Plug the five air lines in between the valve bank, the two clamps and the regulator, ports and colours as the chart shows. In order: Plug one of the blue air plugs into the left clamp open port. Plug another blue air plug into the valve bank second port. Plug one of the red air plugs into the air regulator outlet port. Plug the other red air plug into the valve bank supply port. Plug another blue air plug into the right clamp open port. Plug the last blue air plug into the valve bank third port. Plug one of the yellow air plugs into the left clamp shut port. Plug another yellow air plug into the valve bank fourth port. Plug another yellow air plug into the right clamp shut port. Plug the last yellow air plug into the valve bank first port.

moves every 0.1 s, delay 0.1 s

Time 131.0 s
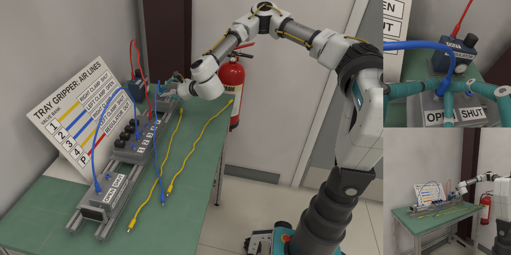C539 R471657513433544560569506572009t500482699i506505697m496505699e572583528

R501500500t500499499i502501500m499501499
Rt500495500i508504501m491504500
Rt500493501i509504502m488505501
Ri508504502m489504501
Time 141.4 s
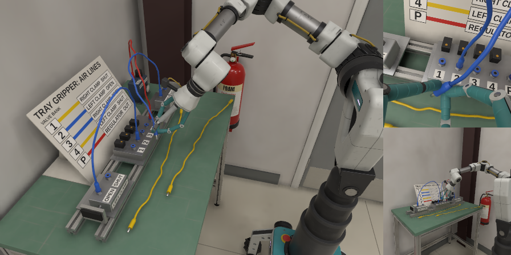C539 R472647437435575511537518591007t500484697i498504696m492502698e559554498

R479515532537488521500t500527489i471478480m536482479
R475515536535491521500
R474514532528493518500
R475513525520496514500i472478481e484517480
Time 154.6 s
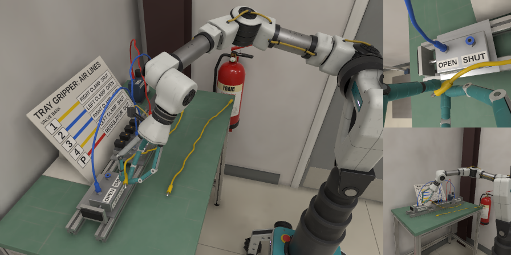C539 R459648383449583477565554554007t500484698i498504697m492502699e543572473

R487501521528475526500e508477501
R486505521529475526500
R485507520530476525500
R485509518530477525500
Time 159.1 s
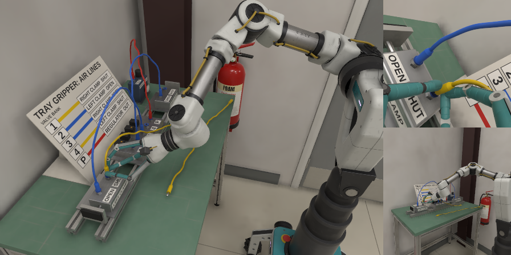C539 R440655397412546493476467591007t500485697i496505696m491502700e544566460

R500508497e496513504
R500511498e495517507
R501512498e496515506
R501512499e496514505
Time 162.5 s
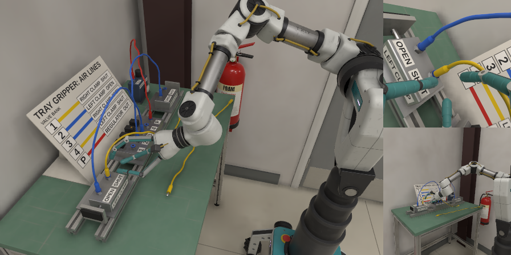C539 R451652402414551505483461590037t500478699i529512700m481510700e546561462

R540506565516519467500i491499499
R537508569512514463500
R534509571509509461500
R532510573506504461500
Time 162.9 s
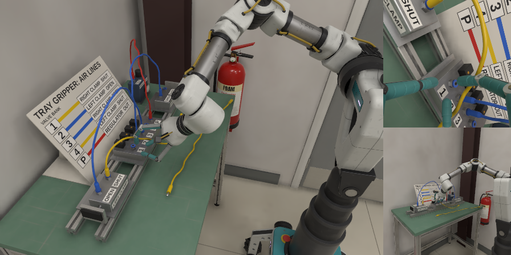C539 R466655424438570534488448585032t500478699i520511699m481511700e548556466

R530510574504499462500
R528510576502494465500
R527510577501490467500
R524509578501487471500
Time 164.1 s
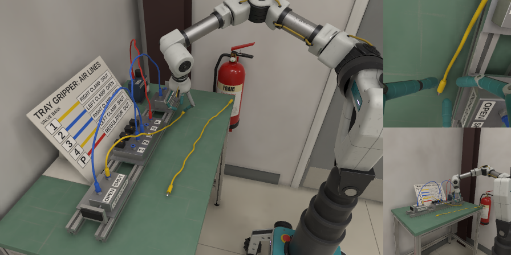C539 R492668501498592539418476552032t500478699i519511699m481511700e564568515

Re504511509
hold
hold
R501499499
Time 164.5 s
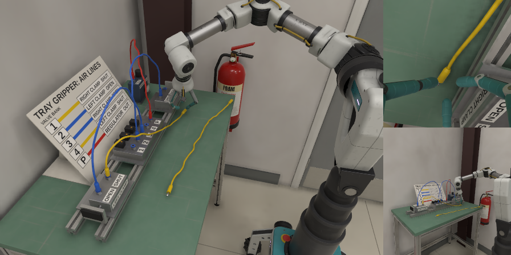C539 R493672510497591541411479541032t500478699i519511699m481511700e567572520

hold
R501500499t500502500i498499500m503499500
R501506500i496498499m504498499
R501513501500501499500t500512496i484491494m516491494
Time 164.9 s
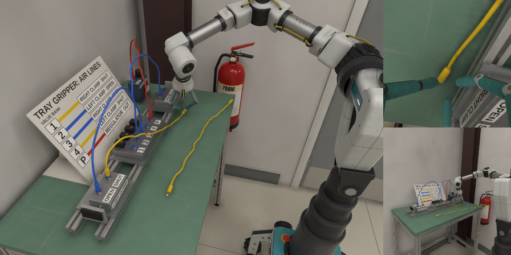C539 R493672510497591541411479541029t500479699i518511699m483510700e567572520

R501519501t500502500i498499500m501499500
R501520501t500508498i491495498m510494497
R501518499501500500500t500496502i507504503m493504503
R501513499i505502502
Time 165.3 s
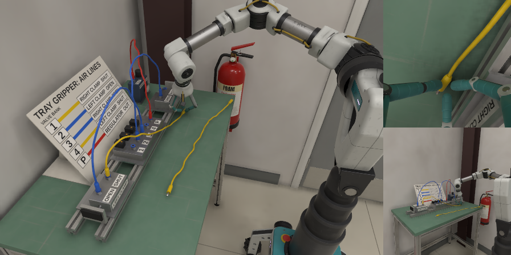C539 R493679510499591541412480542009t500487697i509506697m492504697e566575520

R501508499t500494503i507503503
Ri505503502
Rt500496502i505503502
Rt500495502
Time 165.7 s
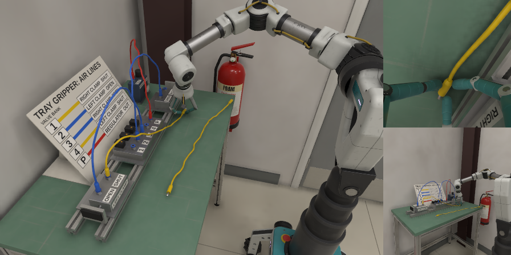C539 R494680510498591542412479542019t500485699i513508699m485508699e565577520

Rt500494502i506502502
hold
R500507500t500493502i507503502
R500512500
R500514500t500492502i508503502
R500514500i509504502
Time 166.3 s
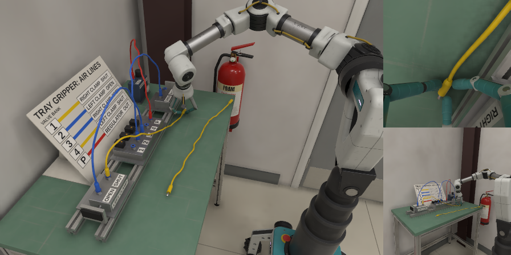C539 R494680510498591542412479542019t500485698i513508699m485508699e565577519

R500514500t500491503
Rt500490504i510503503
Rt500489504
Rt500488505i511503504
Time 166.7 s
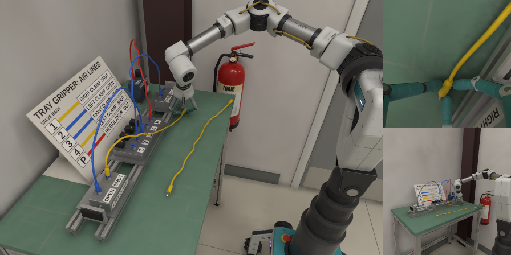C539 R494680510498591542411479541019t500485698i513509698m485508699e565577520

Rt500487505
Ri512504504
Rt500494503i505501502m502499500
Rt500500502i499498502m504498501
Rt500501501i499498501m504498500
Rt500497501i502499501m501500500
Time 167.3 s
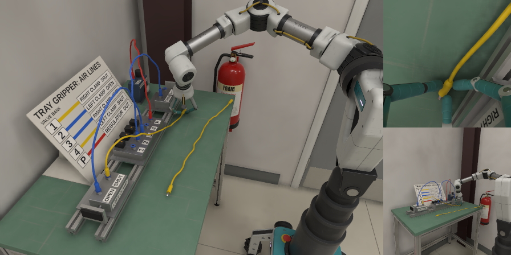C539 R494680510498591542411479541016t500487698i511509699m486508700e565577519

Rt500507498i490491496m515491494
Rt500518493i476483488m529483486
Rt500527489i466477481m539477478
Rt500525490
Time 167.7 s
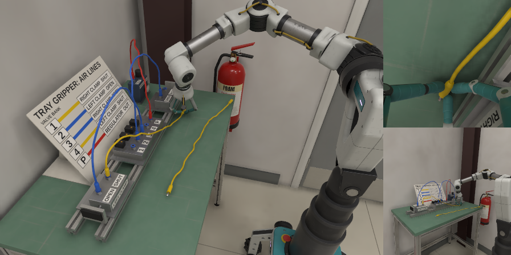C539 R494681510499591542412479542010t500491695i499509695m488509699e564578519

Ri478478485
Rt500521492i482478487m534477481
Rt500516495i488481491m528481486
Rt500511498i495485495m521485490
Rt500505501i501489499m515488494
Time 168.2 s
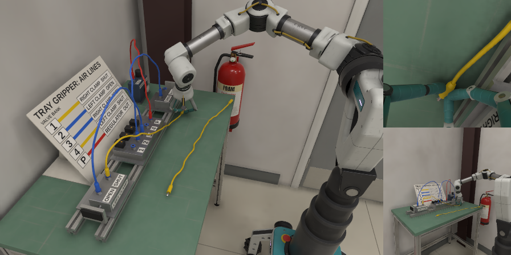C539 R494681510498590543412479541009t500492695i497510694m490509699e564578519

R501504499499501500500
R503495496499502501500
R507480488498507504500t500502501i505492500m510491496
R513463476498513508500t500502500i505493501m508493497
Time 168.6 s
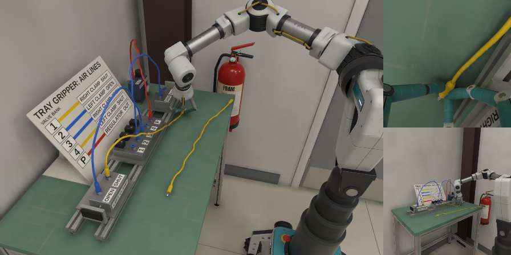C539 R494681510498591542412479543009t500489697i499509695m490508699e565576520

R516448463499519512500t500506498i502496500m508494496
R516442453500522514500t500503500i498498500m505498499e506465492
R511445448501524516500t500504500i496497499m506497498e499466483
R505451447502525518500t500498503i502500503m499501503e493468475
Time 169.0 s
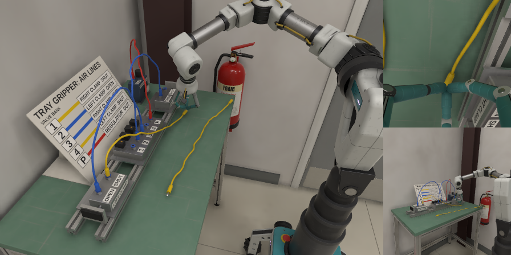C539 R498665499495591541426468560000t500493697i505503697m495502697e567566518

R496458448504525520500t500500502i501500503m500501502
R489466452506523521500t500502502i499499502m502500502
R489478466505516516500t500505500i496498500m504498500
Rt500503499i496498499m504498499
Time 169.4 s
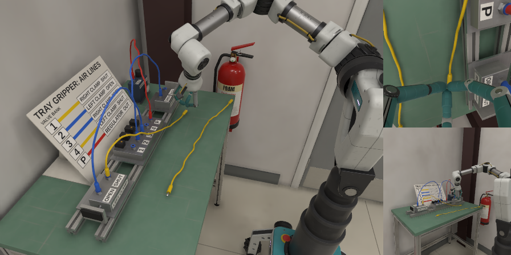C539 R497653484488588547450454573001t500493700i506503700m494503700e564559510

Rt500512495i485492493m514492493
Rt500506498i493496497m507496497
hold
hold
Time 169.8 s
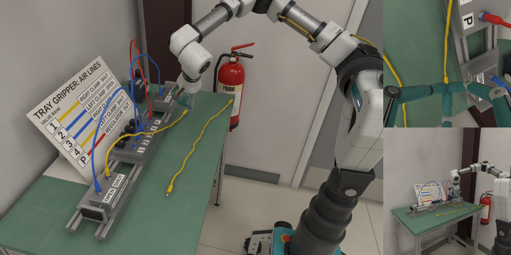C539 R495650480485585550460449576000t500495700i505503700m495503700e562557506

hold
Rt500505498
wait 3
R500502507498495496500
R499506517496490491500t500502499i496497498m504498498
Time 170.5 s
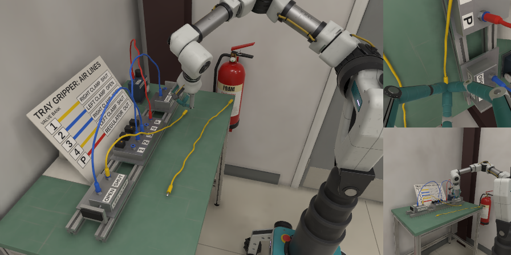C539 R495650480484585550459449576000t500495700i505503700m495503700e562557506

R498515528494485486500t500495499i503502499m497502499
R497523533493481483500t500489500i509505500m490506500
R498527534493479481500t500489500i510506500m490506500
R498527534494479481500
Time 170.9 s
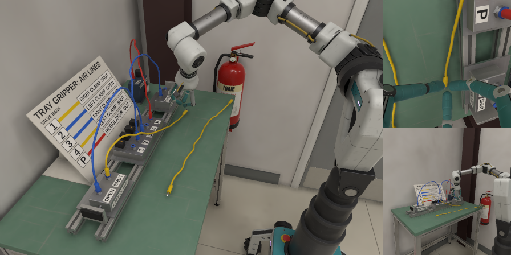C539 R494656489491590542440461570013t500486699i511506699m489506699e565561512

R499524533494479481500
R499521531495479480500
R498519531495478480500
R498519530496479481500
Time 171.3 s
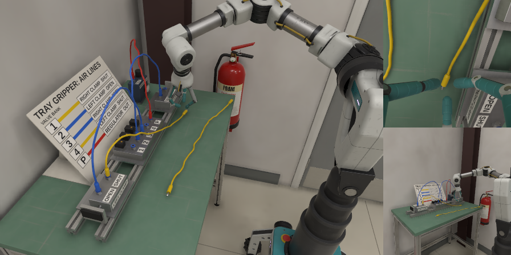C539 R494665501504594534416484552023t500482699i516509699m485509699e566571518

R498520527497481484500
R499520522498485487500
R500515513499490492500
hold
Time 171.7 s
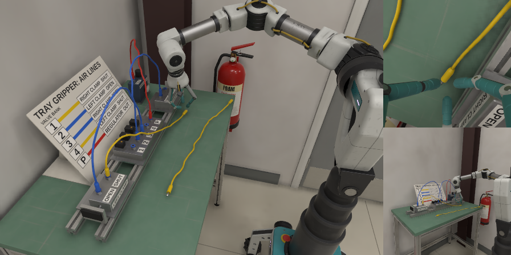C539 R494671508512594532407500537023t500482699i516509699m485509699e564576518

R501502501
hold
R501499498500500500500
hold
R501503498
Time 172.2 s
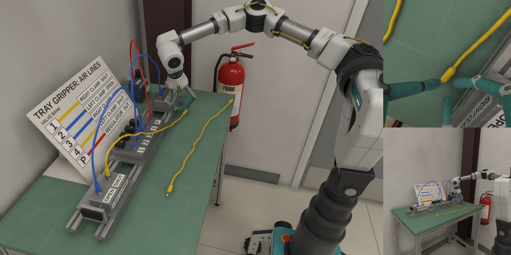C539 R494672509514594533406502534023t500482699i516509699m485509699e563578518

R501510498499500500500
R501517499
R501521499
R501521499499500501500
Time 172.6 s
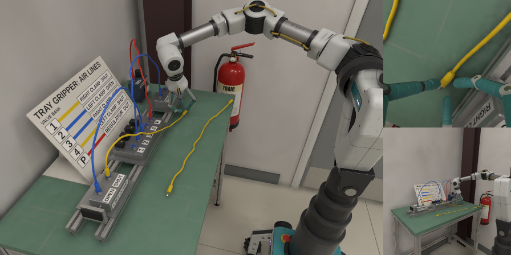C539 R494676509514594532406502534023t500482699i516509699m485509699e563579518

R501517498
R501512498
hold
Ri506501503
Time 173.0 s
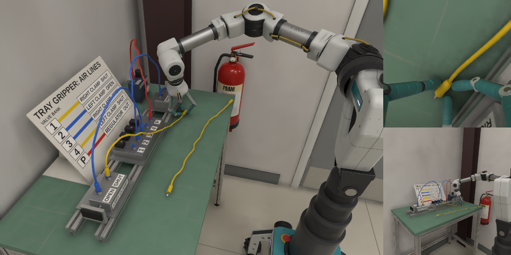C539 R494681508512594531406501534020t500482699i510508697m485509699e562582518

Ri508502504
Ri510502505
Rt500500501i511502505
R503505502i512503506
R503503503i514503506
R504502504i515503506
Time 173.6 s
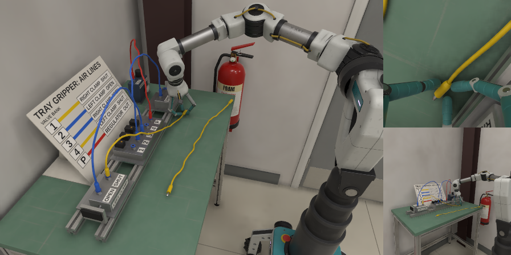C539 R494681508512594531406501534019t500482700i509508697m485509699e562582518

R504505504i516504506
R504508503i516504506e497502498
Ri515504505e497504498
R503509502i516505506
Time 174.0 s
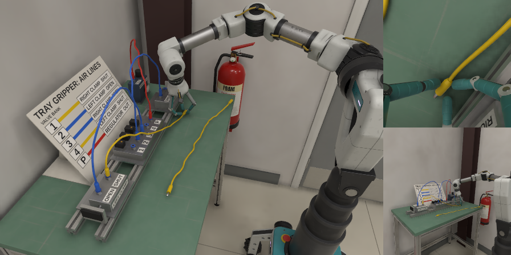C539 R494680509512594531406501534021t500482700i512507698m485509699e563582519

Ri517505506
Ri518506506
hold
Ri519506506
R504505502i520507506
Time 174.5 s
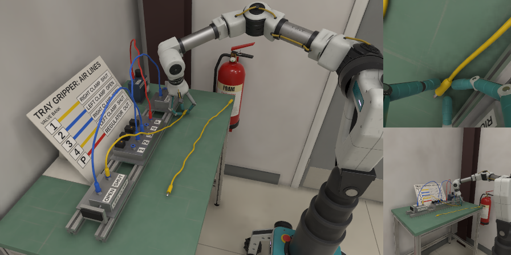C539 R494680509512595531406501534021t500482700i512507698m485509699e563582519

R504498502
R504495502i521508506
R503496500i520507506
R502500499i517507505
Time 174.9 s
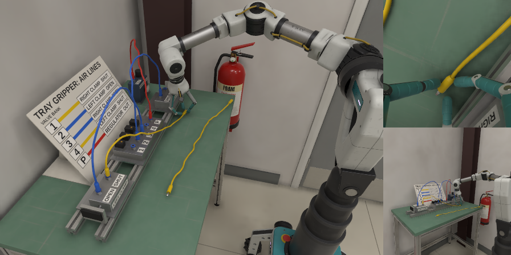C539 R495679510513594531406501534025t500482700i519509701m485509699e564581519

R501505497i514506504
R500510497i513506503
R500513498i512506503
R501514499i513506503
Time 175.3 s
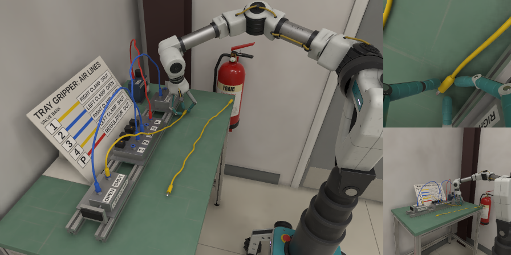C539 R494679509512594531406501534024t500482700i517509700m485509699e563581519

hold
hold
Ri518507505
Ri519507506
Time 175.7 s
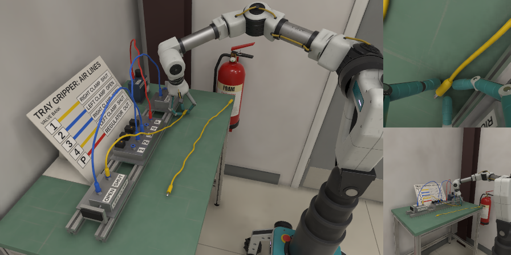C539 R494680509512594531406501534021t500482700i513508698m485509699e563582519

Ri520508506
Rt500504500i510503505m502499500
Rt500506500i502500503m504497500
Rt500506499i500499502
Rt500501499i504501502m504497500
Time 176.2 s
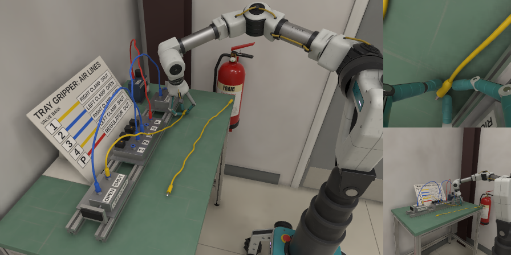C539 R494680508512595530406501534016t500486700i511508697m487507699e563582519

Rt500503499i503500502m502499500
Rt500514495i490492497m515491493
Rt500526490i477484490m528484485
Rt500533486i468478483m535478480
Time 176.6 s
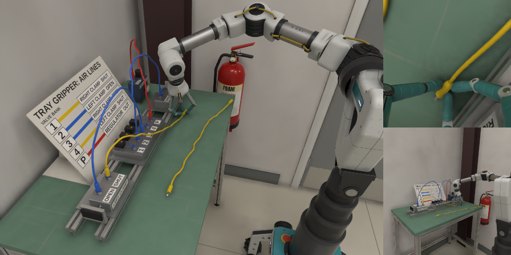C539 R494681509512594531406501534010t500487699i508508697m493506698e563582519

Rt500532486i471477483m527478484
Rt500531487i475476484
Rm525477484
hold
Ri476475484m524476484
hold
Ri476474484m524475485
R502500500501501500500
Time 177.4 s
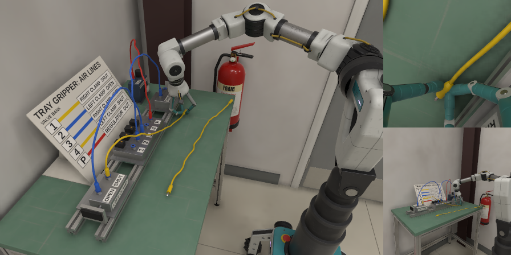C539 R494681509513594531406502534006t500488698i504508696m496507696e563582519

R503489496501503501500i477474484m523475485
R506472489501509504500
R510452478502517508500t500528489i481476487m518477488
R513439467503523512500t500522492i489480492m511481493e512463501
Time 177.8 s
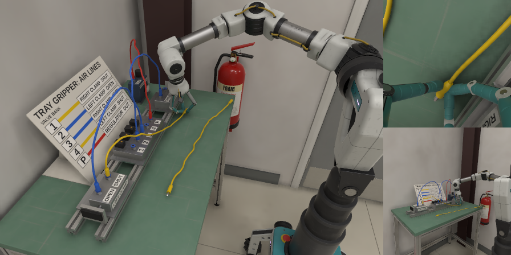C539 R495677508513594531408500540006t500488698i504507696m496506697e563581519

R514435460504527515500t500523492m510481493e512460498
R512438456505527517500t500525490e511459494
R511441455505527518500t500528489i490481492
R508448456506527519500m509481492
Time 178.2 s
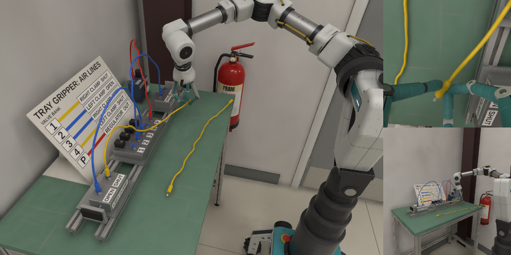C539 R499654494504594533428480566006t500486699i504506696m495505697e568564518

R505455457507526520500
R500463459508525522500i488479491m510480492
R496471461508523524500i489479491
R491480463508522526500
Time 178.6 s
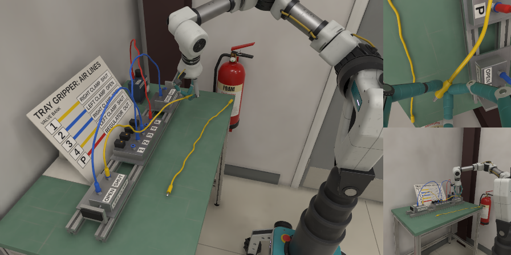C539 R499642482494592540452462579006t500486699i504506696m495505697e568556513

R487489467509520528500t500525490i491480492m507481493
R482499471509517530500i492480493e485485463
R477508475509515532500t500527490m506480494
R473516479508512534500
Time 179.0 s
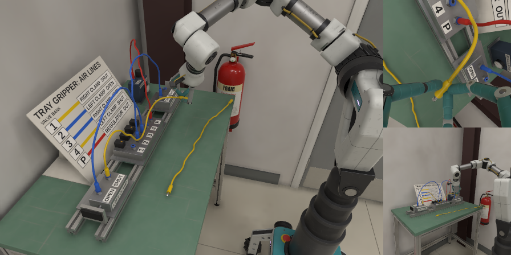C539 R492639472473580553490443581006t500486699i504505696m495504697e563548498

R470522483507509535500
R468527486504504536500
R467529489500500537500t500529488i491479492m509480493
R467528492495495537500t500532486i488477489m512478490
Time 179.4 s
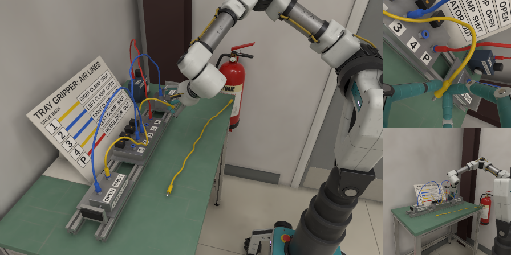C539 R482645468453564561517439577006t500486699i504505696m494504698e557550489

R468525494490491537500t500534485i485475487m516476488
R471519496484487535500i483474486m517475487
R476512496478484533500
R479506497476483528500i484474487m516475488
